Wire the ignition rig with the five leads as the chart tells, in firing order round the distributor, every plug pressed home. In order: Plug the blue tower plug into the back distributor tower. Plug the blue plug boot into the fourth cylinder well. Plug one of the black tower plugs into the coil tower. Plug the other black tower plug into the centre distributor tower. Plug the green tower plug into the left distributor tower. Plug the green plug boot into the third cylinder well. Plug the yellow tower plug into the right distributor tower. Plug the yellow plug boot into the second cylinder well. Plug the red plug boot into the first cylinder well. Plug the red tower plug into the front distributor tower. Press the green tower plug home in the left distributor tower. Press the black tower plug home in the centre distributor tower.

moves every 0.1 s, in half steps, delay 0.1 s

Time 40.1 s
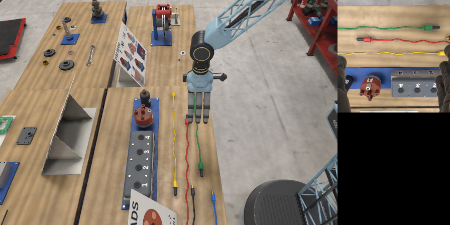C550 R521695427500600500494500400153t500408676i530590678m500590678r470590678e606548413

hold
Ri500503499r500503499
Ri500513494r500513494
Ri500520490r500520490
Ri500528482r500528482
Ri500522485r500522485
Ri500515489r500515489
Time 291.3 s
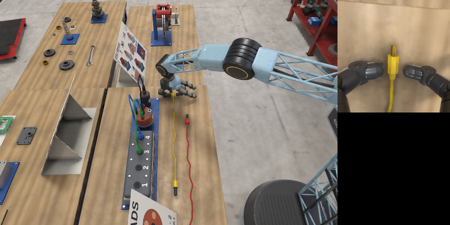C550 R496768508512598517599488499026t500474658i530624657m500523660r470623658e558640427

Rt500503500m500495500
Rt500503500m500495500
Rt500503499m500495500
Rt500504499m500495500
Rt500504500m500495500
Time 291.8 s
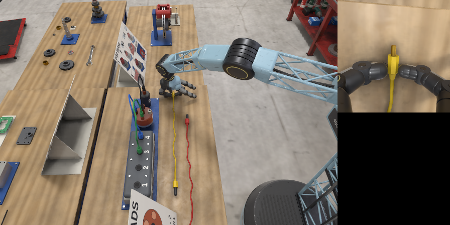C550 R496768508512598517599488500014t500479658i530624657m500516660r470623658e558640427

Rt500499500m500499500r500501499
Rt500501499i500498502m500496498r500499500
Ri500495504m500495497r500497503
Rt500504498i500494505m500494497r500496503
Ri500493506r500497502
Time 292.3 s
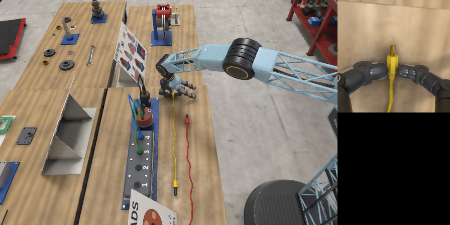C550 R496768508512598517599488500011t500480658i530623658m500514660r470620661e558640427

Ri500494505m500496498r500497502
Ri500493505r500494504
Ri500492505r500493505
hold
Ri500496503r500495503
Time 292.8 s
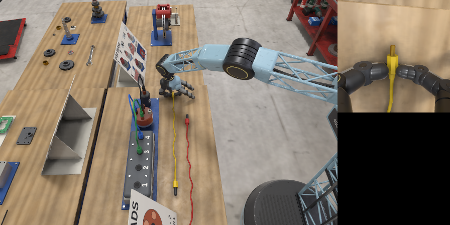C550 R496768508512598517599488500010t500480658i530612666m500513660r470613666e558640427

hold
R502500499
R502496499
R499492498
R499488498
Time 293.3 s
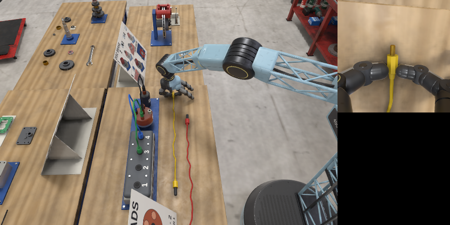C550 R496767508512598517599488500010t500480658i530608669m500513660r470608669e558639427

R501486496t500504498i500497502m500494497r500497502
R501482496i500494503m500493497r500495503
R500480494t500505498i500493504r500492504
R498474494i500493504m500492497r500492504
R498470494i500493504r500493504
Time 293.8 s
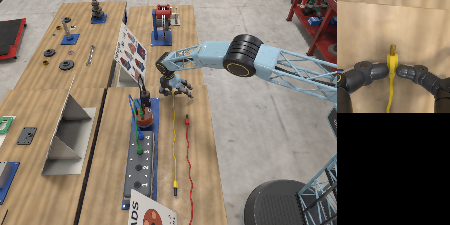C550 R496763507512598517599488500009t500481658i530603672m500513660r470602672e558636425

R500470492
R500474492
R498476494i500497501r500497501
R501480496
hold
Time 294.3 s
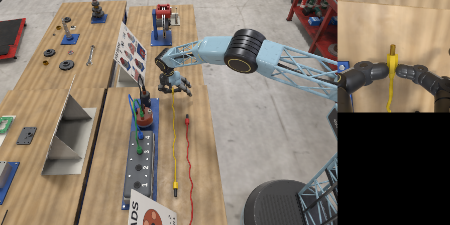C550 R496756505512598517599488500009t500481658i530595676m500513660r470595676e557628423

hold
hold
hold
R499494498497500503500t500507496i500501499m500490494r500502499
R501488496494500508500t500511494i500504498m500484490r500504498
R500482494489502514500m500483489
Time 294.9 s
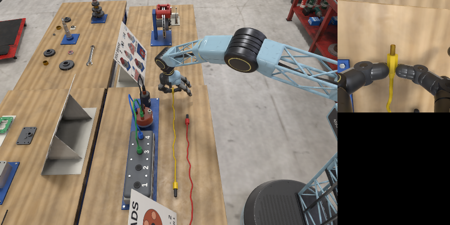C550 R496755505511598517599488500009t500481658i530595676m500513660r470595676e558628423

R502478491486502517500t500513493m500481489
R503472491483502522500m500480488r500501500
R503468489480502525500t500514492i500499501r500500501
R502466487476504524500i500498501m500479487r500498501
R502466485474504524500
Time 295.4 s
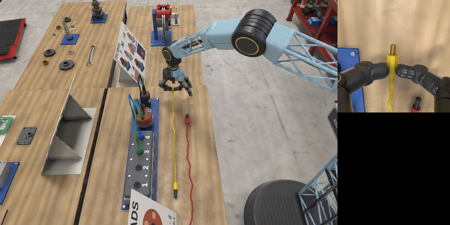C550 R496750502496600505600504499009t500481659i530598674m500513661r470599675e564614430

R501466483474502524500
R503464482473502523500i500498501r500498501
R501466481471502521500
R498468480470502519500
R496468480470504517500
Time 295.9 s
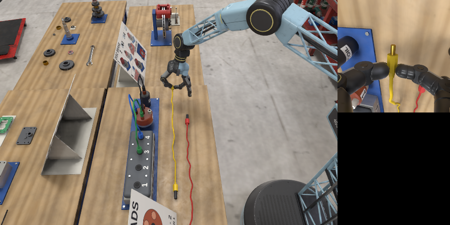C550 R496741497476596483597523493009t500481659i530595676m500513661r470595676e577604444

R494466481470504517500
R493466483470506517500
R493468483470510517500
R493468483470512517500
R490468482470512519500
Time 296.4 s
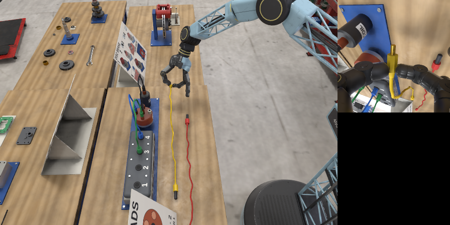C550 R493731491460583461591534478009t500481659i530595676m500513661r470595676e589604456

R490468482472512519500
R490470482472512519500
R489472483474514518500
R488478481474516518500
R486484479475516520500
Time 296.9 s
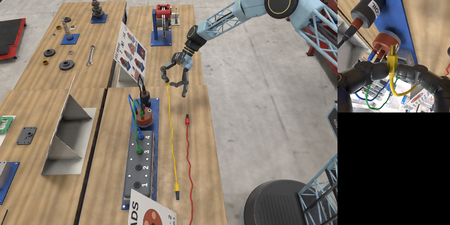C550 R491723487444567450583540461009t500481659i530595676m500513661r470595676e597604463

R485490477477516519500
R483494478476518518500
R481496477475518514500
R482500476472518510500
R482500476471520509500
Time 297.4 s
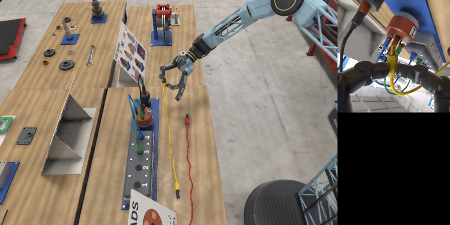C550 R486720481428547448569541441009t500481659i530595676m500513660r470595676e605608470

R481500478473520508500
R479500479475520507500
R475500478475520505500
R472500477472520504500
R467502474472520504500
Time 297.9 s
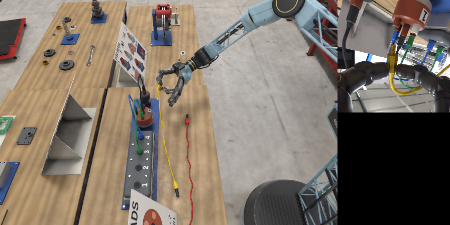C550 R480720476417530453555528422009t500481659i530595676m500513660r470595676e609614475

R460504470474518504500
R442510467473516502500
R430518469475514499500
R432524474480510497500
R442524482485508498500
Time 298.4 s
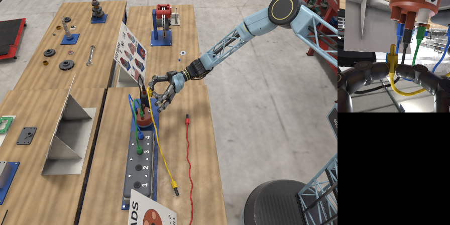C550 R465722468410518460541507409009t500481659i530595676m500512660r470595676e604627475

R459518487489506499500
R471514492493504498500
R482506497
hold
hold
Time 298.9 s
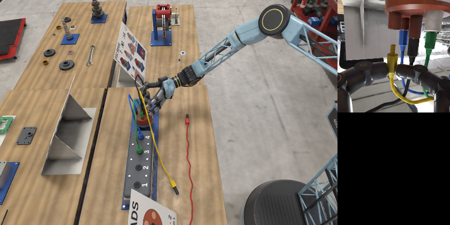C550 R457726465409517462539500408009t500481659i530595676m500512660r470595676e599633473

hold
hold
hold
hold
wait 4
R504508499498500507500
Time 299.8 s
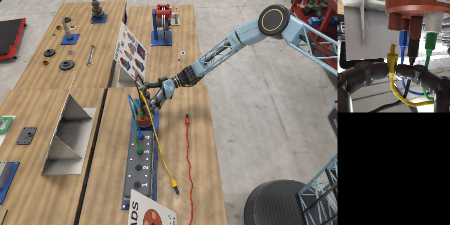C550 R457726465409517462538500408009t500481659i530595676m500512660r470595676e599633473

R508516498497500511500
R508522500498500509500
R502514501
R501512498501500502500
R501508498
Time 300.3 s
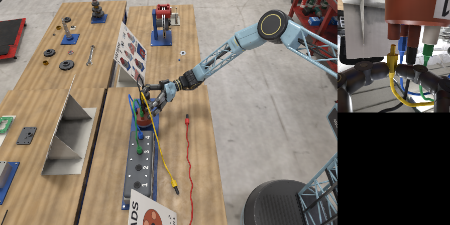C550 R458730465408512462538501408009t500481659i530595676m500512660r470595676e600639474

hold
R500500500
hold
hold
R500502500t500517489m500476484
R500502500t500519488m500474482
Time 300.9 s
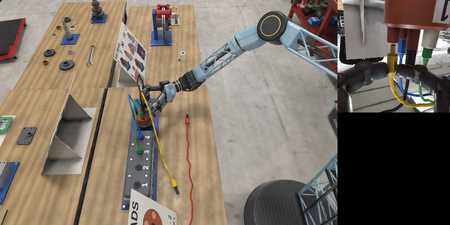C550 R458730465408511462538501408009t500481659i530595676m500512660r470595676e600640474

R500506500t500520487m500473481
R500506500m500472481
R500508500
R500508500
R500512500
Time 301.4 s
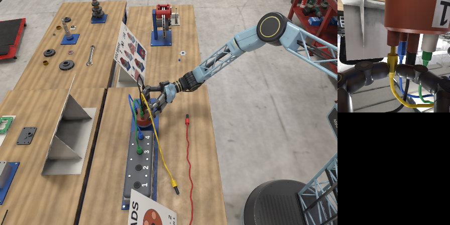C550 R458732465408511462538501408008t500481659i530595676m500513661r470595676e600641474

R502512499
R502512499
R502512499
R502512499
R502514499
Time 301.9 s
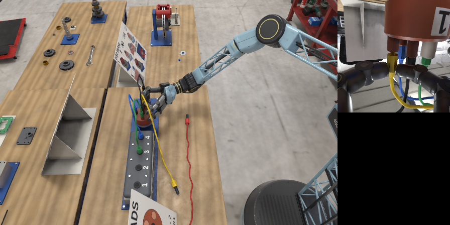C550 R458734465408511462538502408008t500481659i530595676m500512661r470595676e600643474

R500516500
R500516500
hold
hold
R502510499
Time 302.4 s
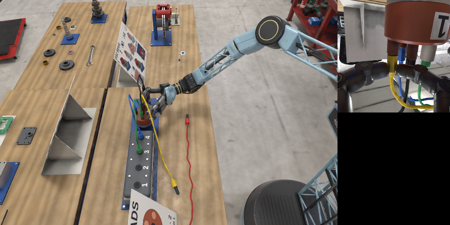C550 R457735465408511462538502408008t500481659i530595676m500513661r470595676e599644473

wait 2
R500510500
R500512500
R502514499
R502516499
hold
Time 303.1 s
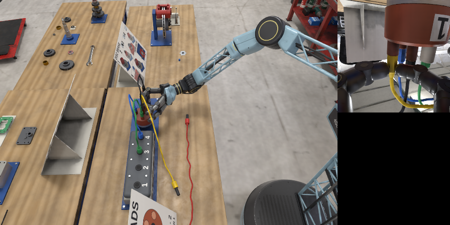C550 R458735465408511462538502408008t500481659i530595676m500512661r470595676e599645473

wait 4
R500512500
R500506500
R500502500
R501500502
R501498502
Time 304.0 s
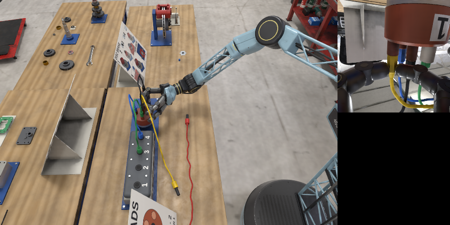C550 R458735465408511462538501408008t500481659i530595676m500513661r470595676e599644473

R500496500
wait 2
Rt500510494m500484491
R502498499t500499500m500499500
Rm500501500
R502498501t500499500
R514498504t500499500m500502500
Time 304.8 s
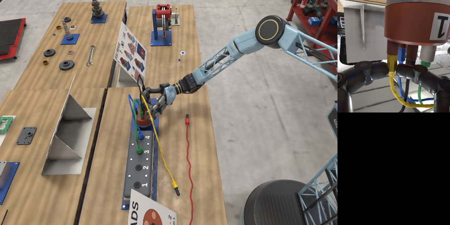C550 R458735466408511462538501408009t500481659i530595676m500513661r470595676e600644474

R529498508t500498500m500502500
R547492519t500496499i500512494m500506499r500512494
R562486527t500494499i500519489m500508499r500519489
R580484531t500494499i500519489m500509499r500523485
R592486521502498499500t500497499i500516489m500506500r500516489
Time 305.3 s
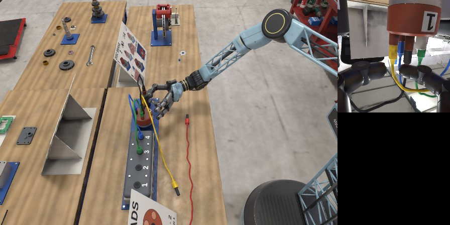C550 R469733470408512463538501407020t500476658i530608669m500519660r470608670e606640478

R599486502512498497500i500512490m500503500r500511491
R597488482521498492500i500509493r500507494
R587488470528498488500r500505496
R575492465531498485500r500503498
R558494462532498480500i500501499r500502499e518406484
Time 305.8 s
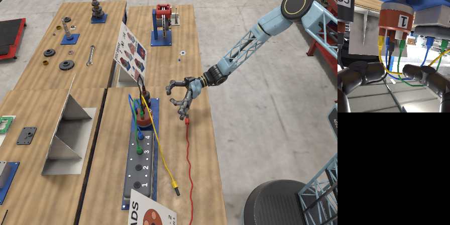C550 R492730468409523465538513409026t500474657i530624657m500524660r470624657e622624484

R544496458531498478500
R530496460531496476500
R522498462528496475500
R518496468526494474500
R515496464526490476500
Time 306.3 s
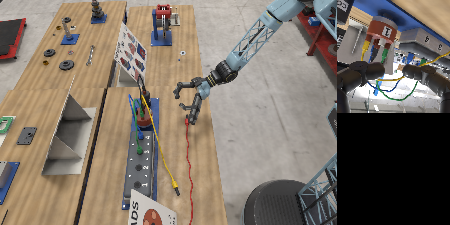C550 R502730459416548473544530415026t500474657i530625657m500524660r470625657e624602478

R513496467528490475500
R512498469529490477500
R512496469529488477500
R511496467527486479500
R509496468527486479500
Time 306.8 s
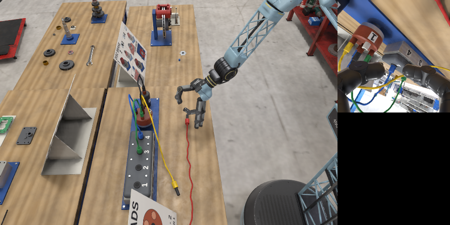C550 R506730451430568480558539429026t500474657i530625657m500524660r470625657e616585465

R509498466530486481500
R508498464530486483500e437444408
R508498462531486485500e438450404
R507500467530486487500
R505500467528484490500e439466399
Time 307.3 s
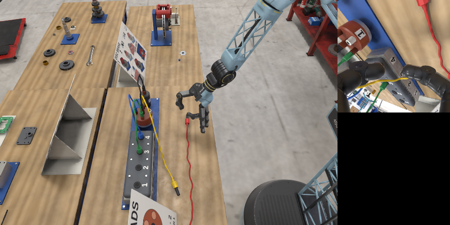C550 R509730443442581491572546449026t500474657i530625657m500524660r470625657e602571445

R502502466525484493500
R503500468523486493500e450478408
R503500468522486496500
R503502460522482496500
R503502453522480498500
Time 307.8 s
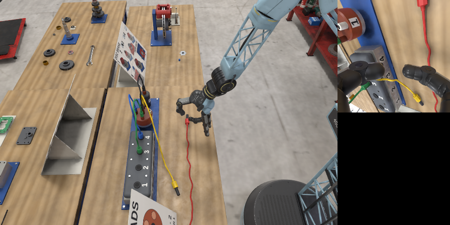C550 R510730435447585501581551470026t500474657i530625657m500524660r470625657e589564421

R501502441518476499500
R500504429515470500500
R495510418508468493500
R486518410502470487500
R480524412499474482500
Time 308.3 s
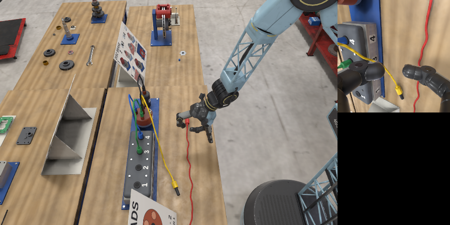C550 R510731417450586499586550498026t500474657i530625657m500524660r470625657e581563402

R480528427499478477500
R479528437499482475500
R479526442501486477500
R478526446501488477500
R476528438501488475500
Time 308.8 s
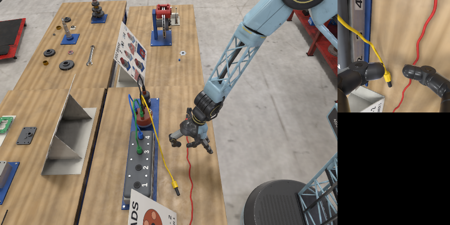C550 R505739399469595492594532514026t500474657i530625657m500524660r470625657e580569413

R473532437500488471500
R471538431501486468500
R472540425502486466500
R472538427503488468500
R475534437502492472500
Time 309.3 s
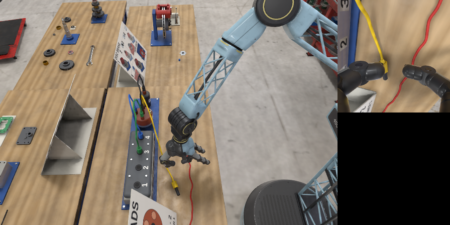C550 R499748381497600492597505525026t500474657i530625657m500524660r470625657e571591425

R479528450501494477500
R484520461501494483500
R490514474503496489500
R496506487
R499502496499500498500
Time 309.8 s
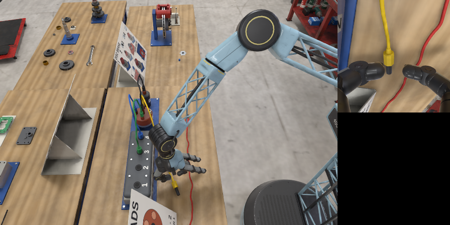C550 R495754371514599495595488530026t500474658i530625657m500524660r470625657e560607417

hold
hold
R499504498499500498500t500497500m500503500
R501510498499500496500
R501516498496498493500m500503500
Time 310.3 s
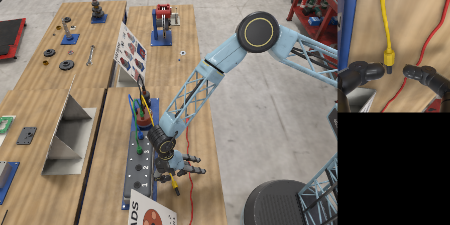C550 R495754371516599494595487530030t500473657i530625657m500525660r470625657e559609417

R501520498493498492500
R499524498495500491500
R499530498495500491500
R499532496
R499532498
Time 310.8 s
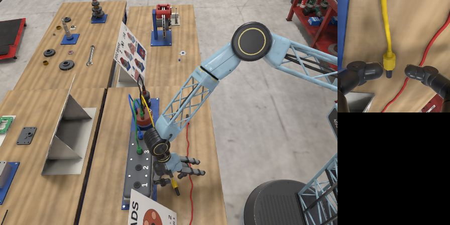C550 R495760370523597490593481531032t500472657i530625657m500527660r470625657e558617418

R499526498
R500524500
R498518501
R499512502
hold
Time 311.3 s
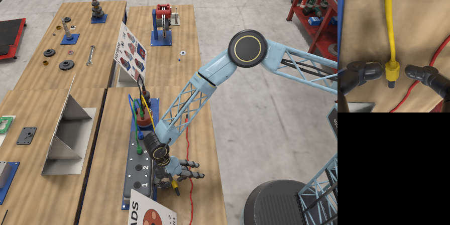C550 R495766370523597490593481531033t500472657i530625657m500527660r470625657e556624418

hold
R500500500
hold
Rt500503500m500498500
R502500499t500506500m500495500
R501500498m500495500
Rm500495500
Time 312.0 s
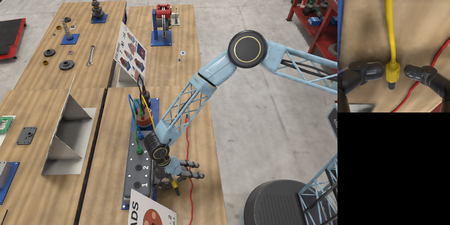C550 R495767370523597490593481531025t500476657i530625657m500523660r470625657e556624418

Rm500495500
Rt500502500m500495500
Rt500503500m500495500
Rt500499500m500499499
Rt500501499i500497503m500497498r500498501
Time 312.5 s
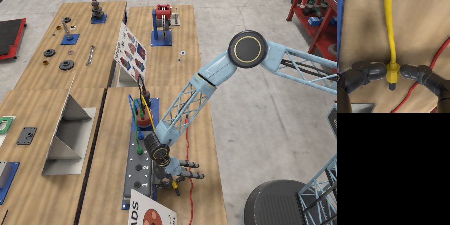C550 R495767369523597490593481531018t500478658i530625657m500519661r470625657e556624418

Rt500502498i500493506m500494496r500494505
Rt500504498i500493506m500493497r500492506
R500498500t500505498i500492506m500493497r500492506
R500494500i500492506r500492506
R502488501i500492506r500492505
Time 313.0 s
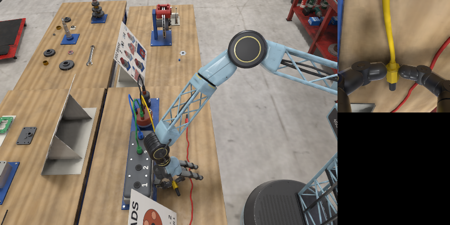C550 R495767369523597490593481531017t500478658i530617664m500517659r470616664e556624418

R503486503i500492505r500492505
R503482503i500492505r500492505
R501480502t500505498i500492505r500492505
R502474501i500492505r500492505
R503472503i500492504r500492504
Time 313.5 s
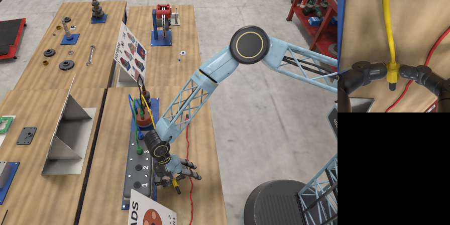C550 R495762370522597490593482531016t500478658i530605672m500517659r470604671e557620419

R503470503i500495502m500493497r500492504
R501472504
R503474503i500496502r500496502
R503480503
R502488501
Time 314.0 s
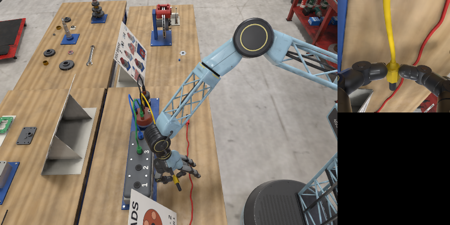C550 R496755371523597490593482531016t500478658i530597675m500518660r470595676e559615420

hold
hold
hold
R500492500504498501500t500507496i500501499m500489495r500501500
R500484500507494504500t500508496m500488495
R500474500512492507500r500499500
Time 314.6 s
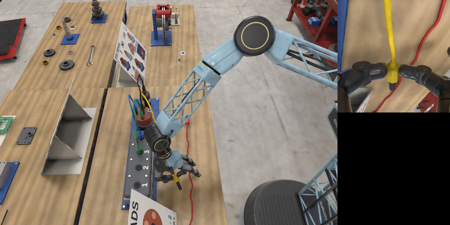C550 R496754371522597492593481532016t500478658i530595676m500517660r470595676e559613420

R501470502517492508500i500499500m500487494r500499500
R498462501520490511500i500499500
R498458501523488514500
R498456501525486513500e505428434
R497458503525486514500
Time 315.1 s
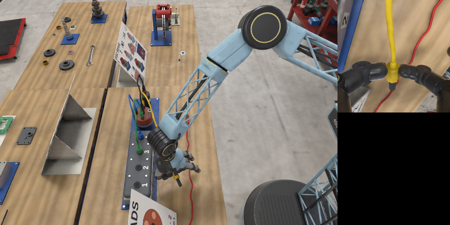C550 R496744372511599511591485538016t500478658i530594676m500517660r470594676e560597408

R492462502525486515500
R492464502525488515500
R492466500525488515500
R492470500526488517500
R490472501526488517500
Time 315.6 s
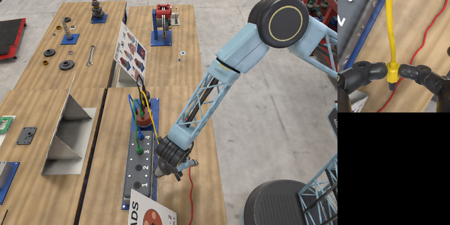C550 R493735373495594533588489546016t500478658i530594676m500517660r470594676e563583391

R490470501524488518500
R485472500524488518500
R482474501524488518500
R478476502524490518500
R476476503525490520500
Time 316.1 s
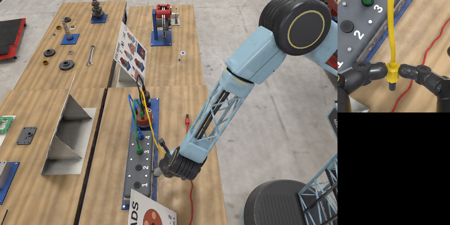C550 R489728374478585548585492552016t500478658i530594676m500517660r470594676e564578378

R475476505525490520500
R472478504523488520500t500509495
R468482505523490520500
R466488506523490522500
R464492506523490522500
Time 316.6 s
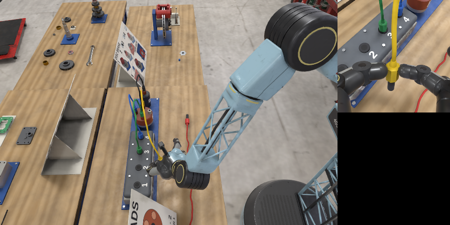C550 R481722376460569561581496559015t500479658i530594676m500517660r470594676e564577365

R464498504521490523500
R461504508521490523500
R454508507521490523500
R446512508522490525500
R444516508520490525500
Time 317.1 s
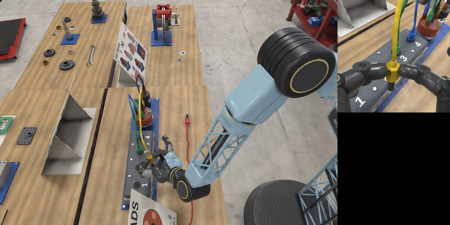C550 R470722377443547567576499565015t500479658i530594676m500517660r470595676e560586355

R447518510517492522500
R453518510516494518500
R462516507513494515500
R475514505510496512500
R487508504
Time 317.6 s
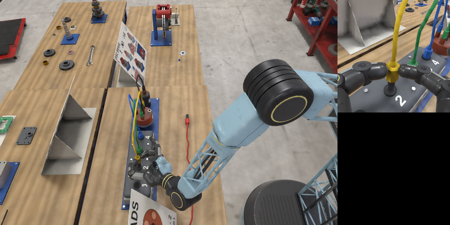C550 R458726379432528568572503570015t500479658i530594676m500517660r470595676e554602348

hold
hold
hold
hold
R500506500508500500500
R501512498514500498500
